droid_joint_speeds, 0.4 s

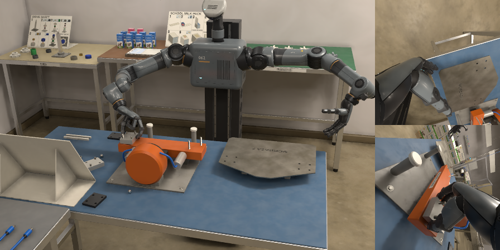R joints 36 64 -26 94 100 -64 -78, 641 -273 104, 46 4 -89, -2 100 4, 54, tips 16 8 124, 26 78 125, 6 78 125, -14 43 56. L joints -14 96 -9 56 -35 88 -111, 436 580 160, 41 -88 -26, 10 -24 97, 96, tips 17 13 122, 29 -106 123, 6 -107 125, -18 -107 121. Torso joints 587. Base. Camera 2335 511 990, -87 -26 -41, -28 96 -3

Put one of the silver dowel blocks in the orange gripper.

[0.01, 0.01, 0.01, 0.02, 0.00, -0.01, 0.03, 0.39, -0.004, -0.068, 0.008, 0.001, 0.031, 0.004, 0.000, 0.037, 0.008, 0.000, 0.000, 0.000, -0.02, 0.00, 0.01, 0.00, 0.01, 0.00, -0.01, 0.00, 0.000, 0.000, 0.000, 0.000, 0.000, 0.000, 0.000, 0.000, 0.000, 0.000, 0.000, 0.000, 0.000, 0.000, 0.000, 0.000]
